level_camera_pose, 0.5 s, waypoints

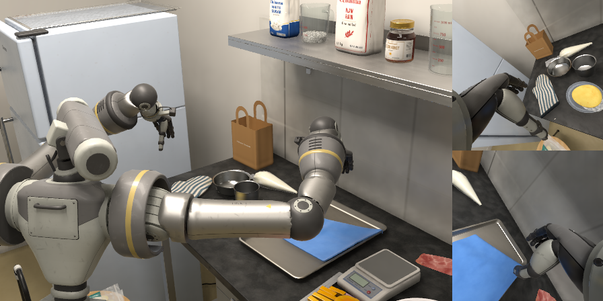R 279 672 1304, 4 100 -2, 56 -1 83, 56, tips 13 10 104, 17 81 106, 3 76 105, -10 77 102, -23 77 91. L -218 592 1429, 0 100 0, -21 0 -98, 81, tips 13 10 103, 18 -89 104, 3 -90 105, -11 -90 102, -24 -88 86. Camera 886, -2 41 91, 100 5 0
R570668576504600498556499583056t500500500i500500500m500500500r500500500l500500500 L446648607500600500479500402081t500500500i500500500m500500500r500500500l500500500

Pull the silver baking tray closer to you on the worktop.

R590685591506600497569498572045t500502500i500488499m500490500r500491500l500492501 L445648607500600500479500402081
